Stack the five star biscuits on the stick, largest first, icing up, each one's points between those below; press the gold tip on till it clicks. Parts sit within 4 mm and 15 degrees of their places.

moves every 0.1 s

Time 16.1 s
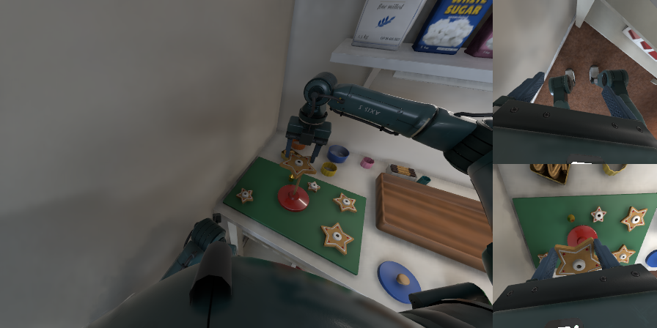C545 R542596348500600500594500466067e601547302 L476655289500600500598500480110e433617230

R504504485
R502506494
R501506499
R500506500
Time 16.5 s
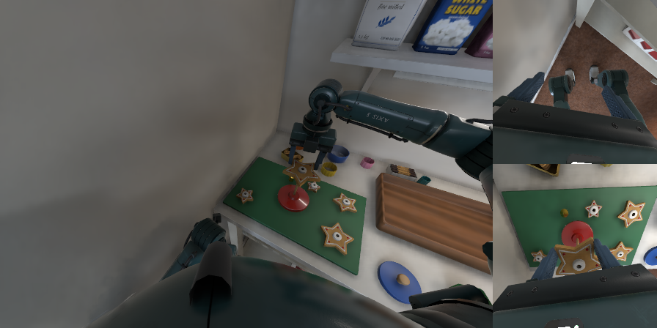C545 R543598344500600500594500466067e604548300 L476655289500600500598500480110e433617230

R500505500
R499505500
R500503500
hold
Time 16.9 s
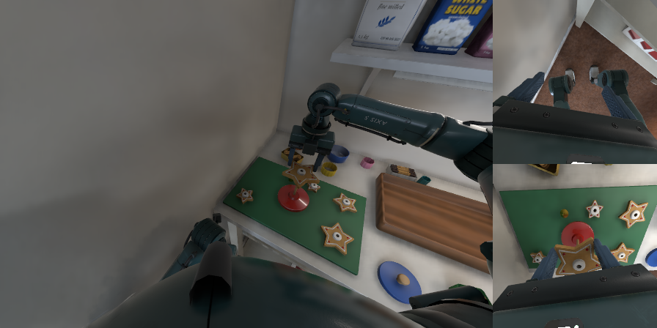C545 R543600344500600500594500466067e604549300 L476655289500600500598500480110e433617230

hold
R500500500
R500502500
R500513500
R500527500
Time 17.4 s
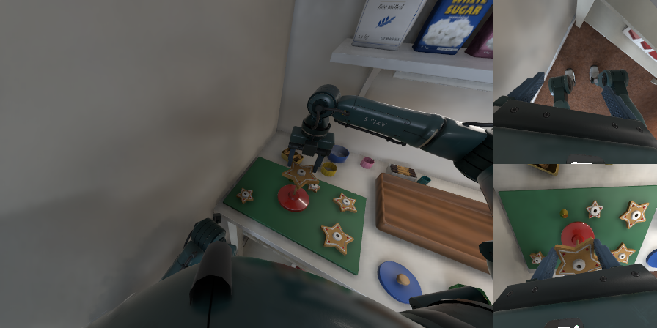C545 R543602344500600500594500466067e604550300 L476655289500600500598500480110e433617230

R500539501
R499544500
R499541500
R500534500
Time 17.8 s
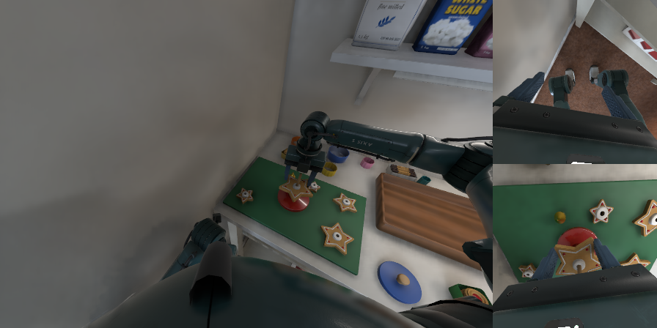C545 R543617344500600499594500466067e603556299 L476655289500600500598500480110e433617230

R500521500
R500511500501500500514
hold
hold
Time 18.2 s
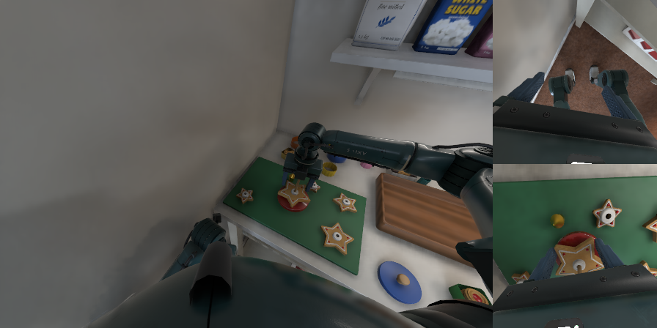C545 R543625344500600500594500466074e602559299 L476655289500600500598500480110e433617230

hold
hold
hold
R500488500
R500475500
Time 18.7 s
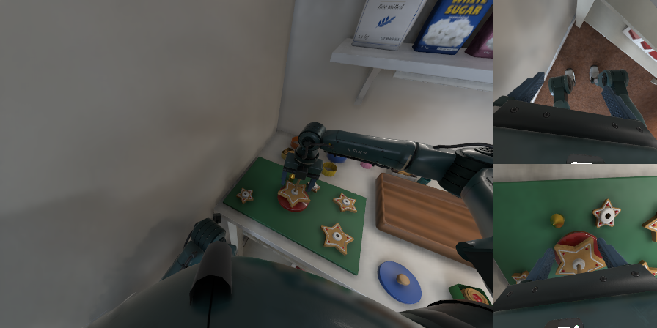C545 R543623344500600500594500466081e602558299 L476655289500600500598500480110e433617230

R500461500
R501454498499500500497
R503451494499500500507
R507453488500500500491
